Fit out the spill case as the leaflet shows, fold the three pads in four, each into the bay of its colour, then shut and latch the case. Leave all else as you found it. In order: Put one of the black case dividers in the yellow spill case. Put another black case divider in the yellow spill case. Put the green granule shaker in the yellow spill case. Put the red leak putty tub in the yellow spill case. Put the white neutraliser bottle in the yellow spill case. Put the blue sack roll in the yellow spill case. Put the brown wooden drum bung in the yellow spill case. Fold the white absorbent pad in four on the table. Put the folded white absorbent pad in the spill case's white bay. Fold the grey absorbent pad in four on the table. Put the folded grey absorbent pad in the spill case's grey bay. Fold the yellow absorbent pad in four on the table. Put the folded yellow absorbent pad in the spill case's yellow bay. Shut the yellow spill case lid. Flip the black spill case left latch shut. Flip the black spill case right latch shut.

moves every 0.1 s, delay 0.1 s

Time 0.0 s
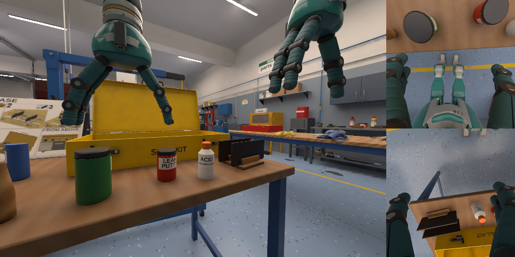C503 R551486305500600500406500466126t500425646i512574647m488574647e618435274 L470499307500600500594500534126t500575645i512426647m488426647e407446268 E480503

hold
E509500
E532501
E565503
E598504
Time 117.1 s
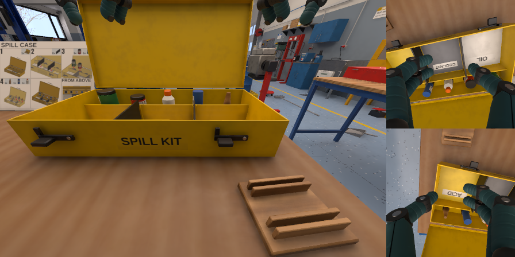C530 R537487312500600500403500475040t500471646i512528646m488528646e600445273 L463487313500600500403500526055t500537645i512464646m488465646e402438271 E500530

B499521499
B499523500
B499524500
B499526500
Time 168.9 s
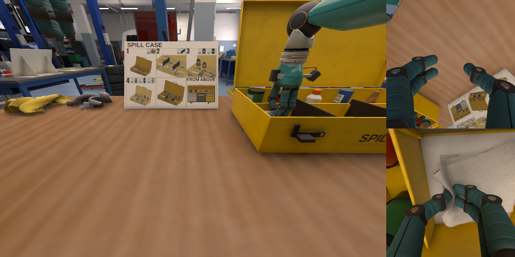C530 R567543346501600500500500400000t500495646i512511647m488510647e596475278 L448492311500600500432500574040t500529645i512472647m488472647e390442264 E500530

R500495500t500483500i500511500m500511500
R500494501t500485501m500511501
R500492502t500493501i500505501m500505501
R500490503t500499500e497491502
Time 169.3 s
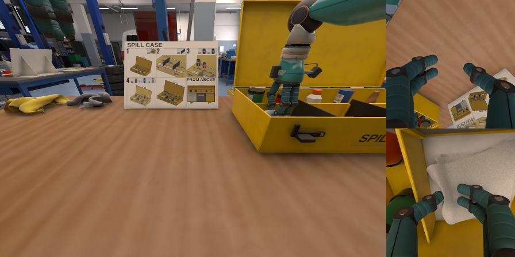C530 R566541347501600500500500400020t500481645i512518646m488518646e596474278 L448492311500600500432500574040t500529645i512472647m488472647e390442264 E500530

R500488503
R500486502
R500481499
R499474497
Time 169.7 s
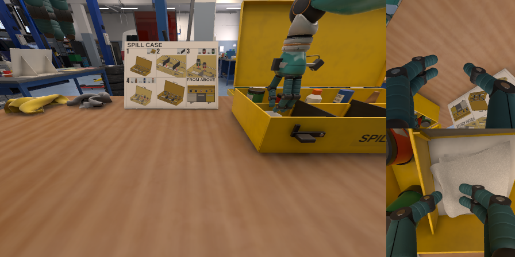C530 R567535348501600500500500400026t500478646i512521647m488521647e595471279 L448492311500600500432500574040t500529645i512472647m488472647e390442264 E500530

R499470494
R500469491
R499467485
R498466479
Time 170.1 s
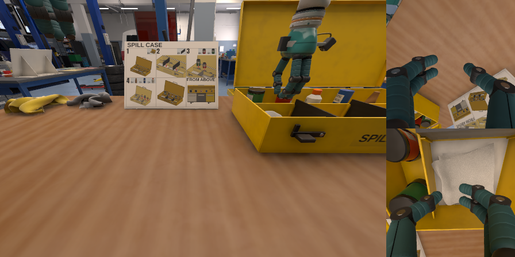C530 R566523345501600500500500400026t500478645i512521647m488521647e598465277 L448492311500600500432500574040t500529645i512472647m488472647e390442264 E500530

R497467477
R496472479e511483490
R496478484
R497484489
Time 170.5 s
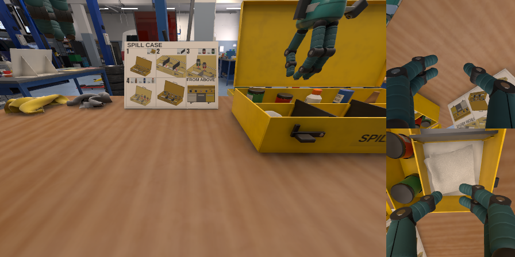C530 R565509336501600501500501400026t500478645i512521647m488521647e604457273 L448492311500600500432500574040t500529645i512472647m488472647e390442264 E500530

R499492494
hold
R500500500
hold
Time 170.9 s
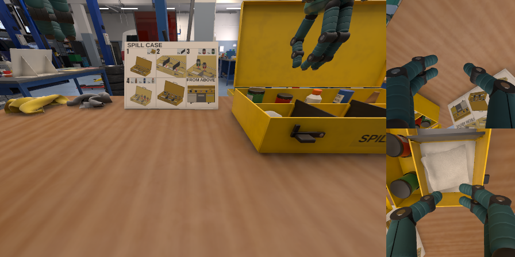C530 R564504333501600500500500400026t500478645i512521647m488521647e606455271 L448492311500600500432500574040t500529645i512472647m488472647e390443264 E500530

R499502501t500504500i500496500m500495500
R499510504502500500500t500505500i500495500m500494500
R499519509505500500500t500505500i500495500m500494500
R500529514508500500500t500505500i500495500m500494500
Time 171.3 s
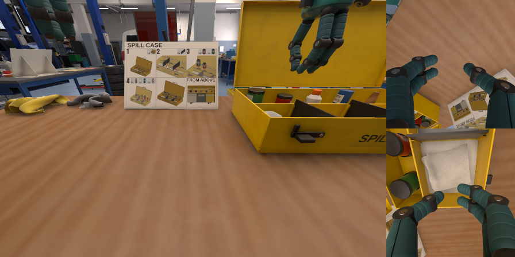C530 R564507334501600502500502400019t500482645i512518647m488517647e606456272 L448492311500600500432500574040t500529645i512472647m488472647e390442264 E500530

R500536518510500500500t500505500i500495500m500494500
R500539519511500500500t500505500i500495500
R500538519511500500500t500502499i500498499m500497499
R499535516510500500500t500508497i500493498m500493497e502515500
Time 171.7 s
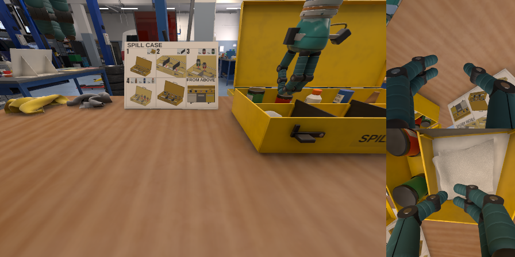C530 R564523342501599517500517401007t500488645i512512647m488511647e607464272 L448492311500600500432500574040t500529645i512472647m488472647e390443264 E500530

R499531513508500500500t500502499i500498499m500497499e501513500
R499524508t500506498i500495498m500495498e499511501
R499517504t500508497i500494498m500494498
R499515502t500507497m500495498
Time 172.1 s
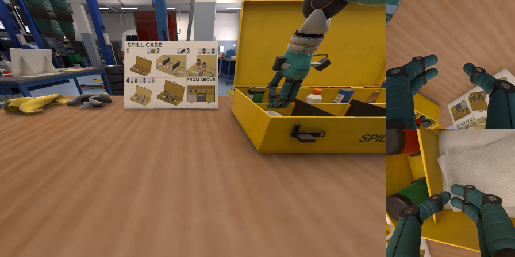C530 R564535347501597525500525403000t500493643i512508645m488506645e607470272 L448492311500600500432500574040t500529645i512472647m488472647e390442264 E500530

R499515501t500494503i500503502m500505502
R500515501t500493503
R500515502i500504502
R500514502
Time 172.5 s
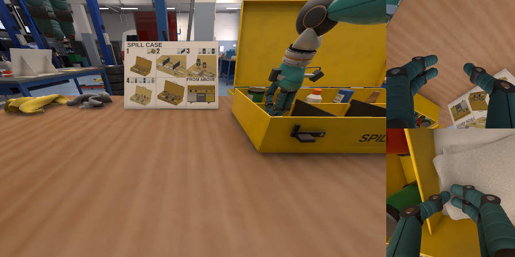C530 R563542348501597525500525403001t500490645i512508646m488508646e605473273 L448492311500600500432500574040t500529645i512472647m488472647e390442264 E500530

R499513501
R500510501
R500507501
hold
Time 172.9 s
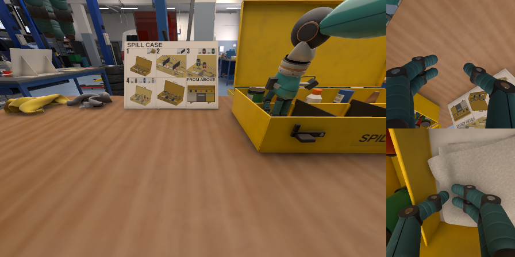C530 R563546349501597525500525403003t500489645i512509647m488509646e604476273 L448492311500600500432500574040t500529645i512472647m488472647e390442264 E500530

R500503500
Rm500501501
Rt500499501m500502501
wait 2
R500497500
R500491500m500503501
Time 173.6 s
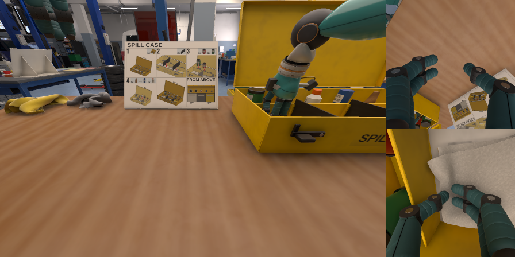C530 R563547349501597526500526403003t500489645i512509647m488509646e604476273 L448492311500600500432500574040t500529645i512472647m488472647e390442264 E500530

R501483499m500502501
R501476497m500501500
R501472494499500500500m500499500
R501470492498500500500
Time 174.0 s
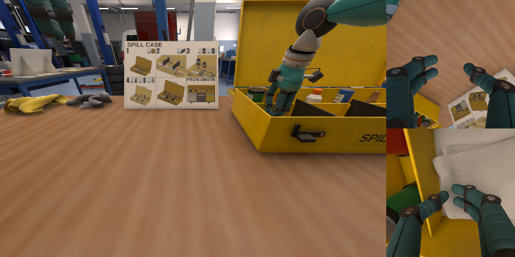C530 R563542348501597526500526403005t500489646i512509647m488511647e606473273 L448492311500600500432500574040t500529645i512472647m488472647e390442264 E500530

R500466489495500501500
R499461486492500500500e500477500
R499457484490500500500e497475501
R499457484490500500500
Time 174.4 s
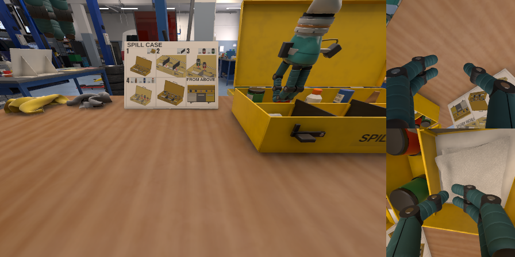C530 R563525343501598519500519402004t500489646i512510647m488510647e607465272 L448492311500600500432500574040t500529645i512472647m488472647e390442264 E500530

R501460485491500500500
R502466486491500500500
R501473489492500500500
R500479491495500500500
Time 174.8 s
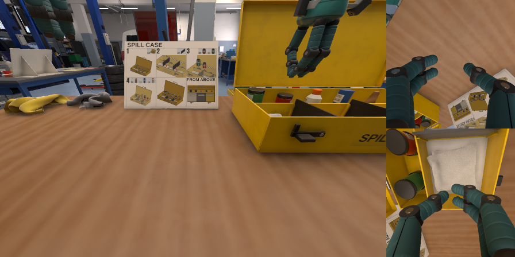C530 R564507336500600505500505400004t500489646i512510647m488510647e606457272 L448492311500600500432500574040t500529645i512472647m488472647e390442264 E500530

R499488494497500500500
R500496498
hold
hold
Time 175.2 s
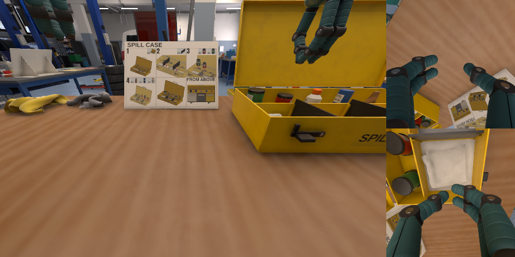C530 R564501333500600500500500400004t500489646i512510647m488510647e605454272 L448492311500600500432500574040t500529645i512472647m488472647e390442264 E500530

R495501501500504500500i500501500m500501500 L501501503501498500500t500502500i500498500m500498500
R489501501501509501500t500491500i500510500m500509500 L502503506502496499500t500510500i500490500m500490500
R483502501502513502500t500482500i500518500m500518500 L503505509502494498500t500514500i500485500m500485500
R479502501502516503500t500476499i500524500m500524499 L503505512503492498500t500512500i500488500m500488500
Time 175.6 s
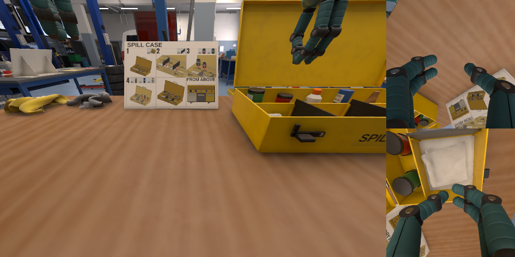C530 R561502333499600500493500400008t500487646i512512647m488512647e604454273 L449492312501600502430499572046t500532645i512469647m488469647e390443265 E500530

R478502501502517503500t500475499i500525500m500525499 L504505513503491499500
R479501502503517503500m500518500e494497503 L504505513503491498500
R479501503503517503500t500491500m500510500 L504506513503491498500
R477501502502517503500 L504507513503491498500
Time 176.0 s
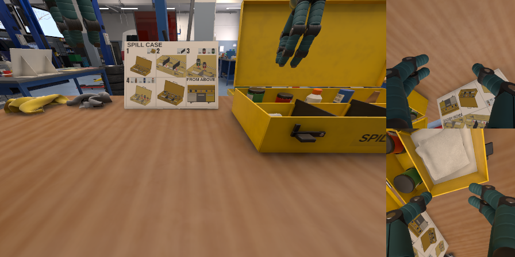C530 R553502334496600504471503404058t500461645i512536647m488537647e601454274 L450494317502600505423498563069t500544645i512458647m488458647e392444266 E500530

R477502502502517503500i500502500 L504507513503492498500
R477500503503517503500 L504505513504492499500
R477500502503517503500 L504504513504491499500
R476501502502517503500 L504505513503491498500
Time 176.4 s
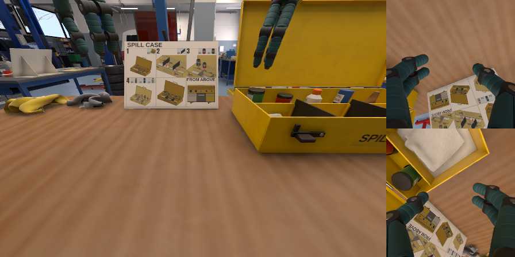C530 R543503335494599509447504415070t500456646i512542647m488543647e597455276 L452497323504599510415498552069t500544645i512458647m488458647e393445268 E500530

R477502502502517503500 L505506513503492498500
R479503503502518503500 L506506513503492498500
R479502502503518504500 L506505513503491498500
R479501502503517503500e489496504 L505506513503491499500
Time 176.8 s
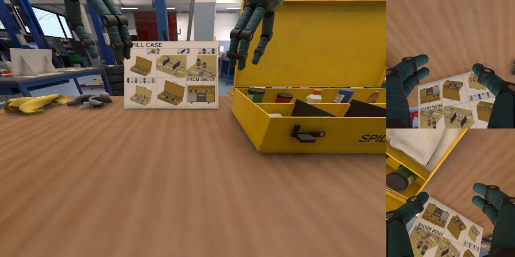C530 R533503336493599515426505432070t500456646i512543647m488543647e592455279 L454500329505599516409498541069t500544645i512458647m488458647e396447270 E500530

R479500502502517503500 L505506513504491499500
R478501501502517503500 L505506512504492498500
R480502501502516503500 L504506511503493498500
R483502502502514503500 L504505510502493498500
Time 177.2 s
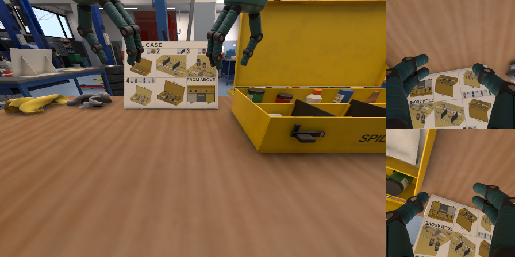C530 R522504338493598521409502458070t500456646i512543647m488543647e586454281 L457502336505597522404499526069t500544645i512458647m488458647e398448273 E500530

R487501502502511502500 L503504508502494499500
R490500501501507501500 L502502506502496499500
R495500501 L501501503
R498500500500501500500
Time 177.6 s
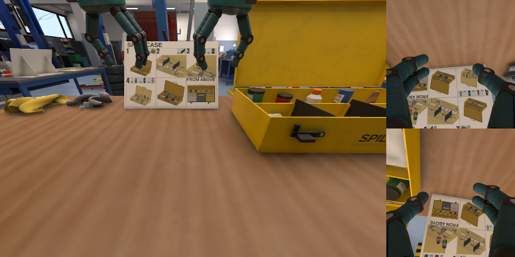C530 R516504338494597524404501473070t500456646i512543647m488543647e582454283 L458504339505597525402500518069t500544645i512458647m488458647e400449274 E500530

R500500500
hold
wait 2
B500501500
B500503500
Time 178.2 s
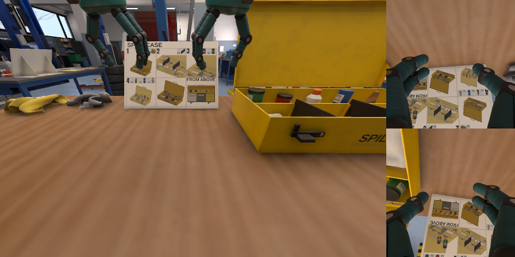C530 R515504339494597524403500475070t500456646i512543647m488543647e581454283 L458504340505597525402500518069t500544645i512458647m488458647e400449274 E500530

B501506500
B502509500
B502512500
B502515500
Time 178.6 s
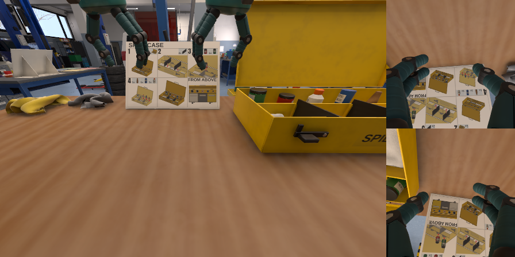C530 R515504339494597524403500475070t500456646i512543647m488543647e580454283 L458504340505597525402500518069t500544645i512458647m488458647e399449274 E500530

B502518500
B503521500
B504523500
B504525500
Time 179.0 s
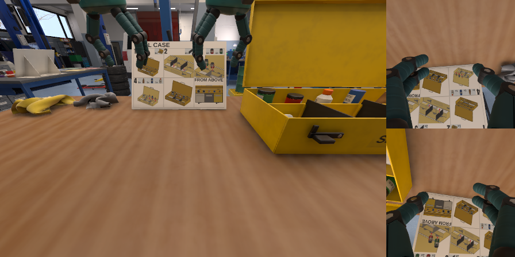C530 R515504339494597524403500475070t500456646i512543647m488543647e581454283 L458504340505597526402500518069t500544645i512458647m488458647e400449274 E500530

B504528500
B504530500
B504532499
B505533499
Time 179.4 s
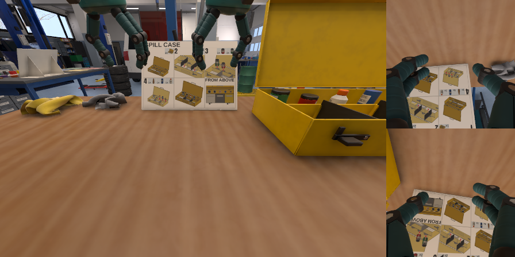C530 R515504339494597524403500475070t500456646i512543647m488543647e581454283 L458504340505597525402500518069t500544645i512458647m488458647e400449274 E500530

B505535500
B505536500
B505537500
B506538500
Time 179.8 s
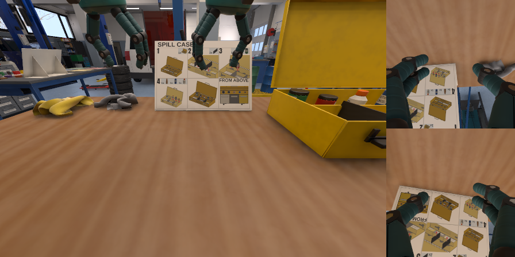C530 R515504339494597524403500475070t500456646i512543647m488543647e581454283 L458504340505597525402500518069t500544645i512458647m488458647e400449274 E500530

B506538500
B506538500
B505539500
B505539500
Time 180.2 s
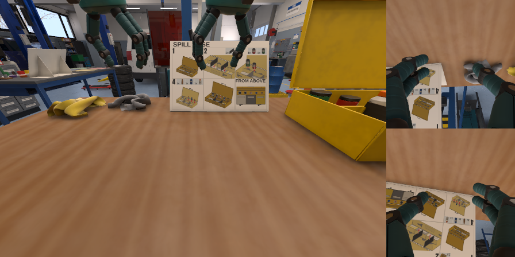C530 R515504339494597524403500475070t500456646i512543647m488543647e581454283 L458504340505597525402500518069t500544645i512458647m488458647e400449274 E500530

B505538500
B506537500
B506536499
B505535499
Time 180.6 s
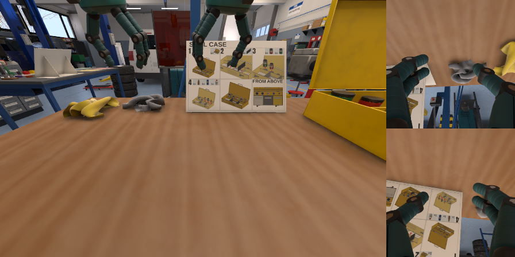C530 R515504339494597524403500475070t500456646i512543647m488543647e579454284 L458504340505597525402500518069t500544645i512458647m488458647e398449274 E500530

B505533500
B504532500
B504530500
B504528500
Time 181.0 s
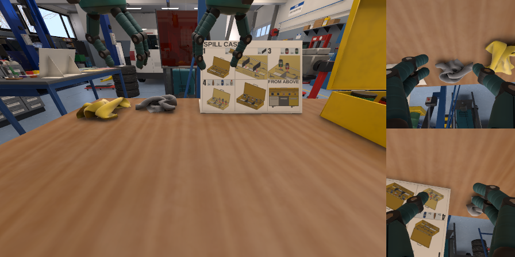C530 R515504339494597524403500475070t500456646i512543647m488543647e581454283 L458504340505597525402500518069t500544645i512458647m488458647e400449274 E500530

B504526500
B504524500
B503521500
B502518500
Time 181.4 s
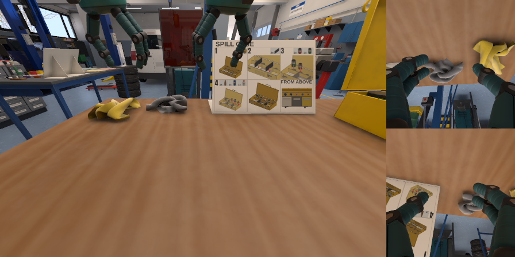C530 R515504339494597524403500475070t500456646i512543647m488543647e581454283 L458504340505597525402500518069t500544645i512458647m488458647e400449274 E500530

B502515500
B502512500
B502509500
B501507500
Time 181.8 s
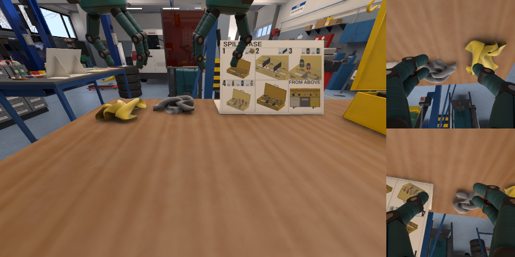C530 R515504339494597524403500475070t500456646i512543647m488543647e581454283 L458504340505597525402500518069t500544645i512458647m488458647e400449274 E500530

hold
hold
hold
hold
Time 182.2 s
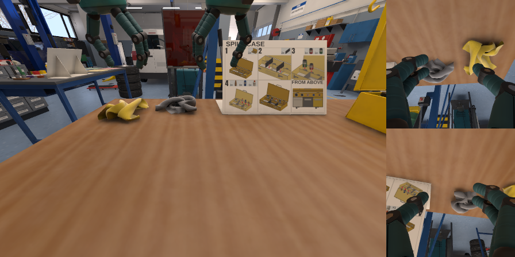C530 R515504339494597524403500475070t500456646i512543647m488543647e581454283 L458504340505597525402500518069t500544645i512458647m488458647e400449274 E500530

hold
hold
hold
hold
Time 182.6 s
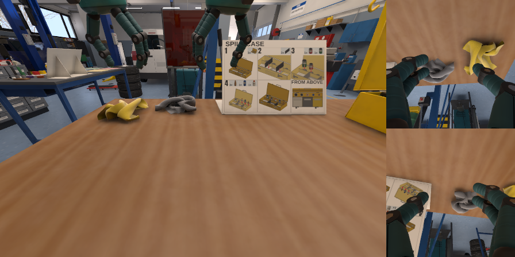C530 R515504339494597524403500475070t500456646i512543647m488543647e581454283 L458504340505597525402500518069t500544645i512458647m488458647e400449274 E500530

R505503497501497501500 L503507506501500499500t500496500i500504500m500504500
R511506493502494501500 L506514513503499499500t500488500i500512500m500512500
R517509489502491501500 L511522519504499498500t500488500i500512500m500512500
R521509487503489502500 L513525524505499497500t500488500i500511500m500511500
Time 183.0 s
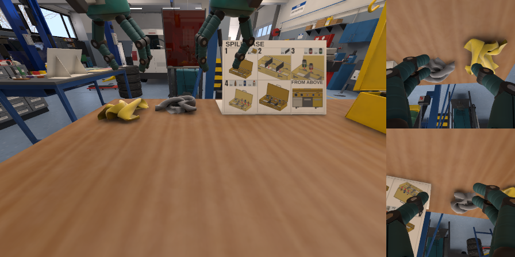C530 R518506337492596525405500470070t500456646i512543647m488543647e586455282 L459507343506596527401501517061t500540645i512462647m488462647e401451275 E500530

R523509486503489503500 L513529526506499497500t500496499i500503499m500503499
R523509485503488503500 L513529526506499497500t500498500i500503500m500503500
R522509485503488502500 L514529526506499497500t500496499i500503499m500503499
R522509486504488502500 L513529525506499497500t500490498i500508499m500508499
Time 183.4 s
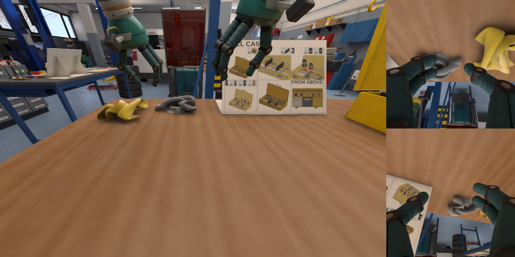C530 R526509332485595528410499457070t500456646i512543647m488543647e600459275 L464518352509594534401504516042t500530645i512471646m488470646e407459280 E500530

R522510487503488502500 L512530525506499497500t500498500i500501500m500501500
R522510487503489502500 L512530525507499497500t500494499i500505499m500505499
R520508488503489502500 L512529524506499497500t500504502i500498501m500498501
R518508489503490502500 L511525521505499498500t500504501
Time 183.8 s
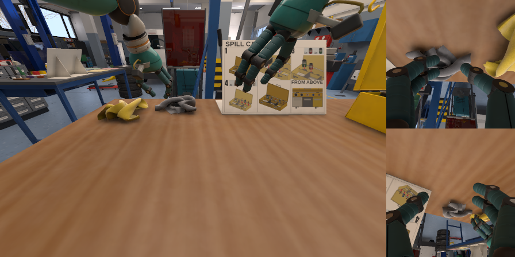C530 R537514325476592530421499439070t500456646i512543647m488543647e613461266 L471532365513589543401507515032t500524644i512475646m488475646e415469283 E500530

R514506491502493502500 L510519516504499498500
R510504493501495501500 L507513511503499499500
R505502497 L504506506
R501501499500499500500 L501502502501500500500
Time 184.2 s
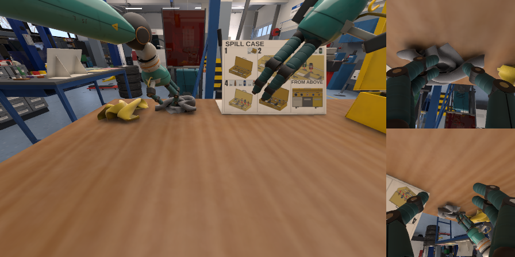C530 R543516321470591530429500430070t500456646i512543647m488543647e621462259 L475541373514587548401509514037t500528645i512474647m488474647e423476285 E500530

hold
hold
L500503502t500497500i500502500m500502500
L499508504t500496499i500503499m500503499
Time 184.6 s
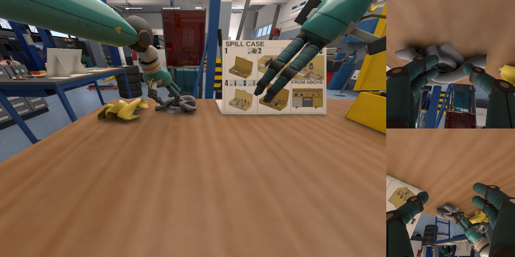C530 R543516320470591530429500429070t500456646i512543647m488543647e621463258 L476542373514586548401509514037t500528645i512474647m488474647e424476285 E500530

L500512504t500497500i500502500m500502500
L499514505t500496499i500504499m500504499
L499513505t500501500i500499500m500499500
L500511504t500501500i500500501m500500501
